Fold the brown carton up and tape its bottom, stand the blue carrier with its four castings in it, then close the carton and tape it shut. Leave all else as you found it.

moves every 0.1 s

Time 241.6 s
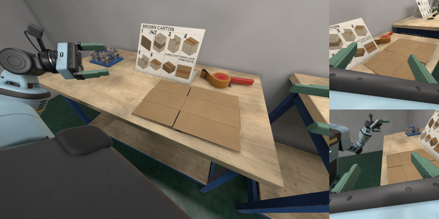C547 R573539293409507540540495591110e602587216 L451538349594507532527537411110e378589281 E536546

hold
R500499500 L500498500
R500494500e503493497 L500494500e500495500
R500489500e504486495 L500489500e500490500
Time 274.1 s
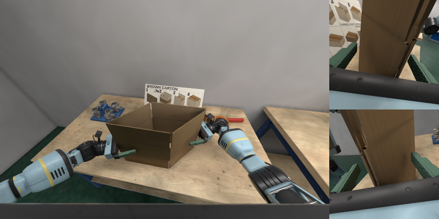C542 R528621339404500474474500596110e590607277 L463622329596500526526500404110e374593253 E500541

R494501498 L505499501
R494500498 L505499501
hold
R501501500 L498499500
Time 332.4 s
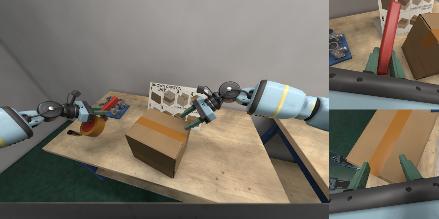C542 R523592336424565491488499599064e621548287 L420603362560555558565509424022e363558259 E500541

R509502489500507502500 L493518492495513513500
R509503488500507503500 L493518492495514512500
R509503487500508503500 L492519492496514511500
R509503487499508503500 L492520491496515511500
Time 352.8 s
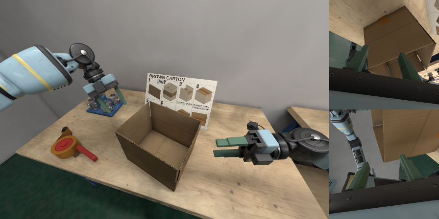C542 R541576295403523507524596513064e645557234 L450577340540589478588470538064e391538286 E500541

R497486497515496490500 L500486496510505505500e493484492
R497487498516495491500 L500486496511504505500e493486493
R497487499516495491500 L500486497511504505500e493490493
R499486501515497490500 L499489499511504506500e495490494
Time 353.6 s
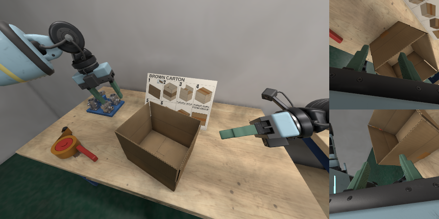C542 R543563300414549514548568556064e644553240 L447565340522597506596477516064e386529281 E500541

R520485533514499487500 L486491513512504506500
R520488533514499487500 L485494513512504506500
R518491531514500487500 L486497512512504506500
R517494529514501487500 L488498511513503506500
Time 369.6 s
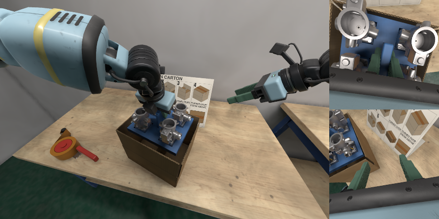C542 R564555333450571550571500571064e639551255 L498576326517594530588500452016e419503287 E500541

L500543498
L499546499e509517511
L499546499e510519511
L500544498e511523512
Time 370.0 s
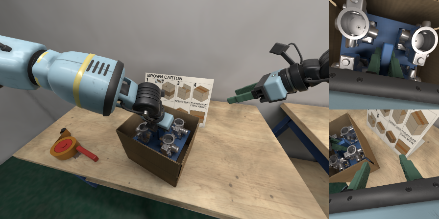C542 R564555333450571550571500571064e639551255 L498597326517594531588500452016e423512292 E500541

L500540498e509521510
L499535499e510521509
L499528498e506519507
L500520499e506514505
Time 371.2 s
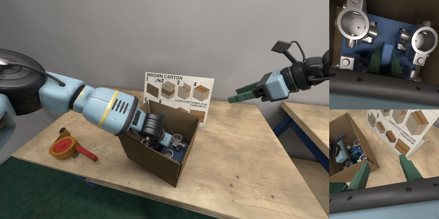C542 R564554333450570550571500571064e639550255 L498621326516594530588500452016e428526298 E500541

hold
hold
L499497499
L499498499
hold
L499498500
hold
hold
L499499499
L499501499
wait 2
L500497499
hold
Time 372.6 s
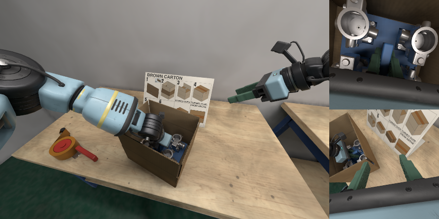C542 R564554333450571550571500571064e639551255 L498622325516594530588500452016e427526298 E500541

L500497500
hold
L500497499
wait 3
R500499499500500500460 L500502500500500500516
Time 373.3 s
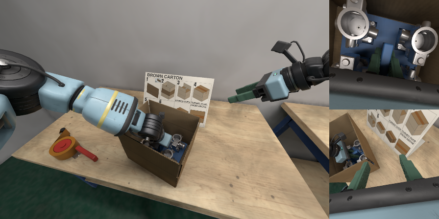C542 R564554333450570550571500571064e639551255 L498622325516594530588500452017e427526298 E500541

R500498500500500500460 L500503501
R500499500500500500460
R500500500500500500460
R500500500500500500469
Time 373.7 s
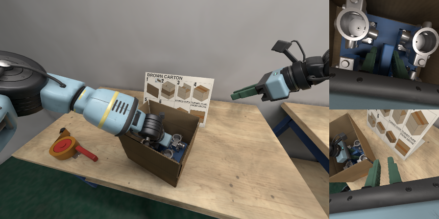C542 R564554333450570550571500571010e639550255 L498622326516594530588500452032e428526298 E500541

R499500499500499500500 L500498499
R494505496498496498500 L500490499
R488512491497492496500 L500480500
R479521486496490495500 L499469500
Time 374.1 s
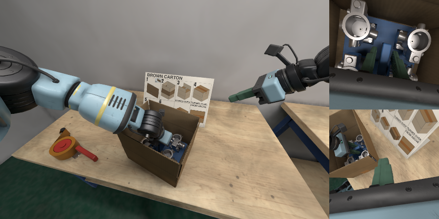C542 R560557330449574544565500576000e638551257 L498616326516594530588500452032e426524297 E500541

R471528483496489494500 L499461499e494475491
R465530484496489494500 L498460497e492473489
R463529488496490495500 L494464495e488478489
R462522497497492496500 L484466487501500500500e478478485
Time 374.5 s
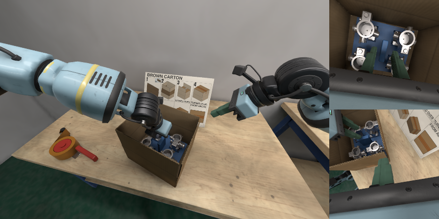C542 R544570324449580531552500585000e632555265 L496599324517594531588500452032e422513293 E500541

R461515507498494497500 L475467479e469476480
R457509516 L471471475501500499500e464483479
R454505521500499500500 L472476476501500499500e461495482
R454506523 L477484479e467502486
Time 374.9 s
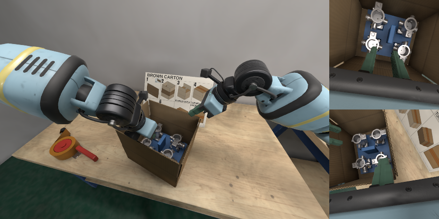C542 R525574332450582528548500588000e618558280 L484588313518593533587500452032e407507284 E500541

R459510523 L483490484501500500500e478499488
R470522519 L490495490
R483530516 L495498494
R498525519 L495502490
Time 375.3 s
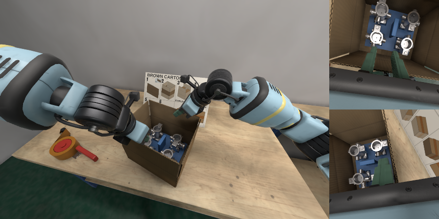C542 R514585340450582527548500588000e606562288 L480586309518592534587501451032e400506281 E500541

R509512523 L492502485
R513505524 L488502479e484509495
R513502522 L487501477e482513495
R509494513 L492495487e489504494
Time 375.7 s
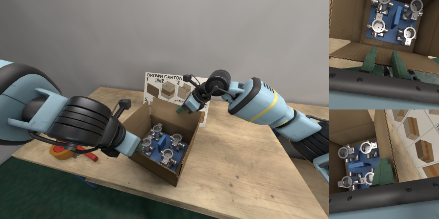C542 R518586349450582527548501588000e605563288 L475586300518592534587501452032e394509278 E500541

R505483502 L498485500e493493492
R503474490501499500500 L501476512500502499500e494493491
R503471480501497501500 L501473522501505498500e491497491
R508479473501493502500 L497480532504511496500e486508492
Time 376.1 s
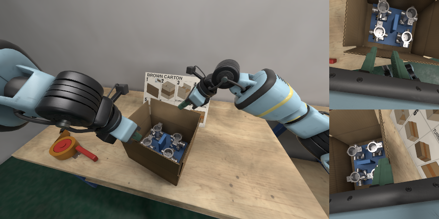C542 R519576343448581526545500589000e607559288 L475576307522591534585499447032e391507275 E500541

R514491468501490503500 L493490539506515495500e479518493
R520497463501489503500 L489496546506516494500e480523495
R524499459501488503500 L487497550506516494500
R524498458501488504500 L485497550507517494500
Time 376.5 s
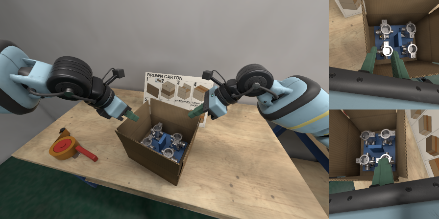C542 R528575327440578518529500596000e619561278 L470574327538586534569498428032e383516273 E500541

R522498459501488504500 L485498548507517494500
R518499463500488504500 L487499541507517494500
R512501469500489504500 L490501533507517495500
R506505473500493503500 L492505526505517495500
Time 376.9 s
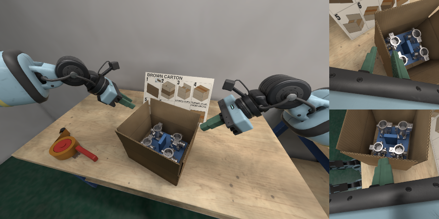C542 R535575312433574509514500599000e630562266 L465574343554579529548500412032e380527274 E500541

R501510476500497503500e513500481 L493511519503518496500
R498517480500499504500 L495520513502518496500
R498521484500499504500 L497524509502517496500
R499515490 L499517505501511497500
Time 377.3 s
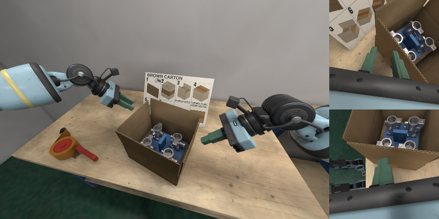C542 R535583304430571508512500599000e635564258 L463583349565574516524500403032e382538278 E500541

R500505497 L500505501501504499500
hold
hold
R492506500500500502500 L504506493500502500468
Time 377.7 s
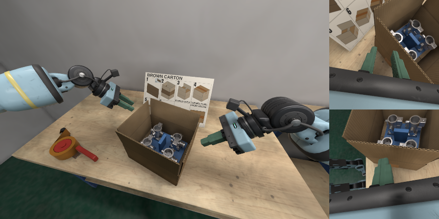C542 R534583304430570509512500599000e635565257 L463583349565574515522501403032e382539279 E500541

R484511502500500503500 L508512486500504500500
R482510505500501501500 L513511485e500499500
R482506507500502499500 L516506489500501500500
R482505508500503498500 L518504490
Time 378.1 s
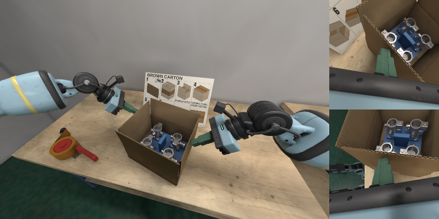C542 R526587306429570510514500599000e631569262 L469587343566574513519501402000e382539279 E500541

R482507509500504497500 L518507490
R481509510499504496500 L519511490
R480513510499504496500 L520515489
R480519510499504497500 L520519489
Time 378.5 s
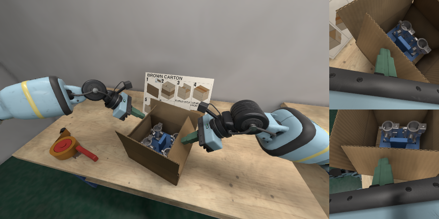C542 R518591311434573514520499598000e623571271 L477591339566574513519501402000e384540281 E500541

R481523510499504497500 L519521490
R484526509499503496500 L515521492
R487528507499503496500 L511518494
R491528504498504496500e490509505 L506513497
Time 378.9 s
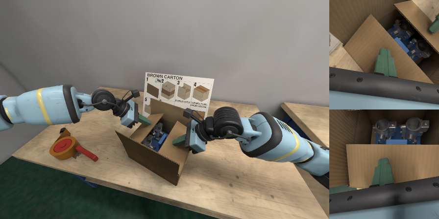C542 R511601314438577517525499597000e616576275 L483598336566574513519501402000e387542283 E500541

R495524502498503497500e493507503 L501506500
R498515501e497504501 L490491506
L481479510
R499502500 L484483508
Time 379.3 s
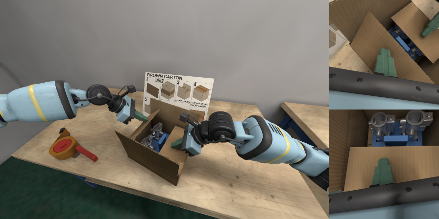C542 R511606314440578517527500596000e614578276 L478593338566574513519500402000e385541282 E500541

hold
hold
hold
L506495502500493501540e503486501
L511490502500485501540
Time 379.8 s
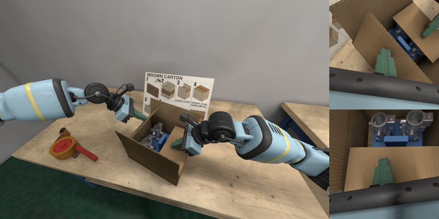C542 R511606314440578517527500596000e614578276 L479592338565575516523500403004e385539282 E500541

L514489500499482501540
L513492499499481501540
L513494500499481501540
L513497500499482501540
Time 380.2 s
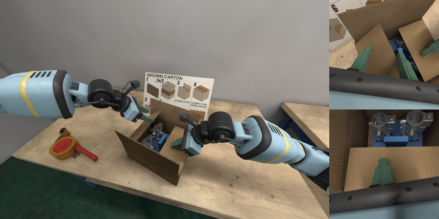C542 R511606315440578517527500596000e614578276 L484588339557576532549500413062e390527283 E500541

L512500502499482502535
L511501503498481501500
L510502504498481501500e521492510
L510503503498482501500e521494510
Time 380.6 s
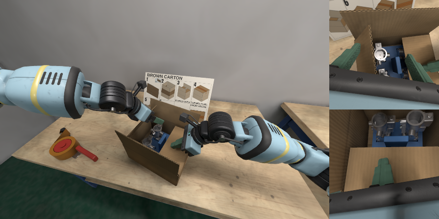C542 R510606314440578517527500596000e614578276 L489588340544578545571500430097e398522287 E500541

L511505501498482501500e523497511
L512507499499482501500e525500512
L515511495499487501500e525503512
L519516491499493500500e522506511
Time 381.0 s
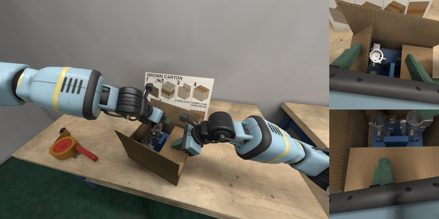C542 R510606315440578517527500596000e614578276 L494592340531579552586500449097e408522292 E500541

L519522490
L518526490
L513527493
L509525495
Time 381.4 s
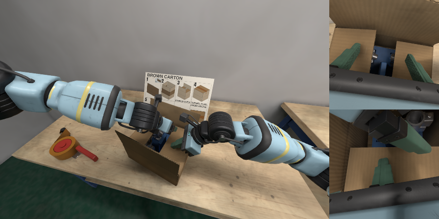C542 R511606315440578517527500596000e614578276 L501601336529579553587501451098e416528296 E500541

R502497499 L504519497e507511504
R504491498 L502512498
R513482495500498502500
R522471494501496504500
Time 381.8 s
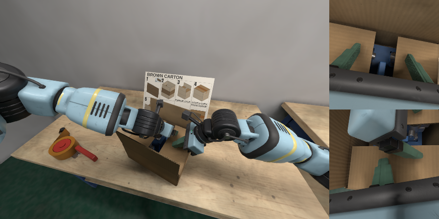C542 R513601313439577516526500597000e617575275 L503605335529579554587501451097e418530297 E500541

R530466494501494506500
R532464495501493506500
R525464505501491505500
R515465518501489503500
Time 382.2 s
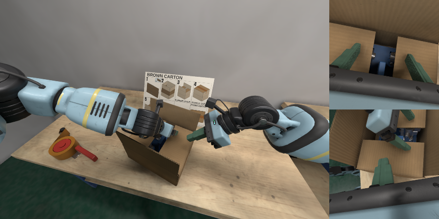C542 R525585312431572511516500599000e627568268 L502605336529579554587501451097e417530297 E500541

R510470532500487501500
R508476540500486500500
R506486544500485500500
R504496545500485500500
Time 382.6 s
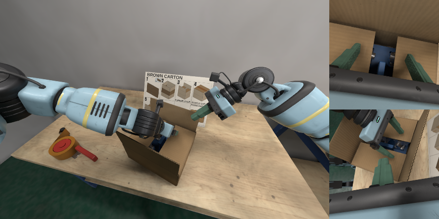C542 R529574327429571496494500600000e618565278 L503605335529579554587500451097e417530297 E500541

R501502543500485499500
R498504541501485499500
R494509534501486499500
R490515523500488499500
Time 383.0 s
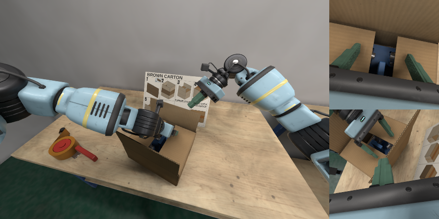C542 R528576344432570480471500596000e601561290 L503605335529579553587500451097e418530297 E500541

R488519507500493499500
R486522493
R485519480501500500500
R483513470
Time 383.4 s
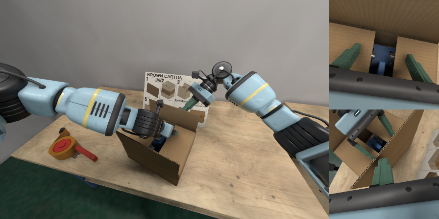C542 R522583342434571475465500594000e597565291 L502605335529579553587500451097e417530297 E500541

R484512468e514511489
R486516471
R489519477
R492520482
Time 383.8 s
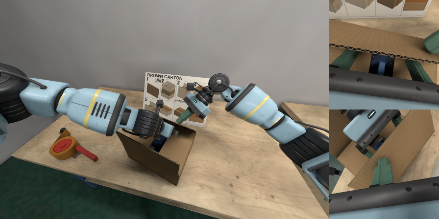C542 R516590331433571476466499594000e602571288 L503606336529579553587500451097e418530297 E500541

R496516489
hold
R500506497499499499500
hold
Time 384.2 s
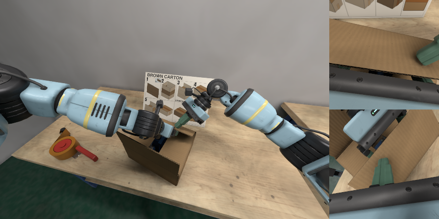C542 R515592329433570476465499594000e603572287 L503606336530579554588500452097e418531297 E500541

L500502500499501501460
R502506498499500499500 L499498497499501501460
R503506498499502499500 L497491492499501501460
R503508497500502498500 L493481487499501501460
